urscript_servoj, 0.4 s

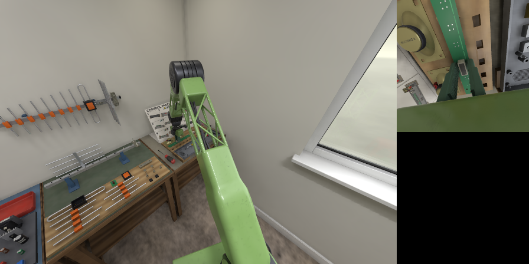R joints -6 47 95 0 39 67, 910 90 7, 0 0 -100, -87 -49 0, 21. Torso joints 555. Base. Camera 25 170 701, 79 -23 -56, -28 -96 0
servoj([-0.1062, 0.8157, 1.6567, -0.0066, 0.6726, 1.1749])
rq_move(204)
set_torso([0.555])
set_base([0.000, 0.000, 0.0000])

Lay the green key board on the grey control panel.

rq_move(233)
set_base([0.000, 0.000, -0.0003])
